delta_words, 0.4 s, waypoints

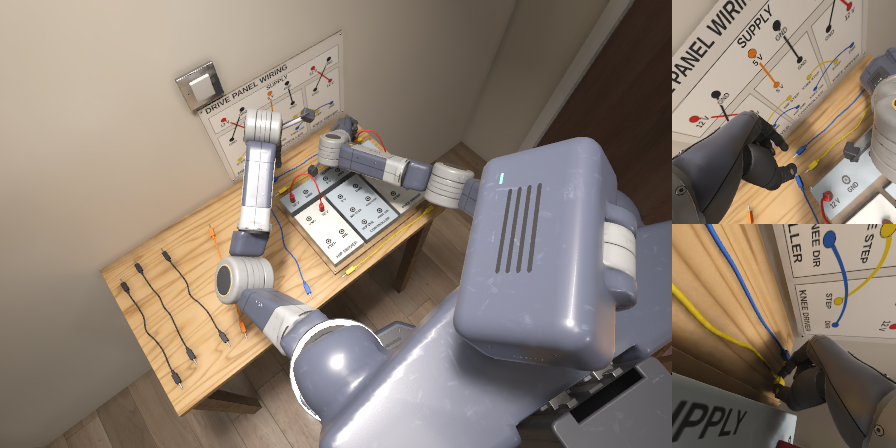R 29 944 768, 61 73 30, -44 0 90, 0, tips 15 35 124, 16 57 125, 6 44 71, -10 40 63, -21 39 57. L -181 804 601, 7 99 -9, 43 -12 -89, 11, tips 15 -29 124, 15 -65 126, 6 -44 74, -10 -41 65, -21 -39 60. Base. Camera 957, -3 89 45, 100 3 0

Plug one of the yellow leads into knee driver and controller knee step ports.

R left 3 up 14 near 3 tipnear 5 ccw 1 tipleft 7 close 1t501506498i502492497m500500495r500500496l500500497 L right 0t500500500i500500500m500500500r500500500l500500500 B500500500
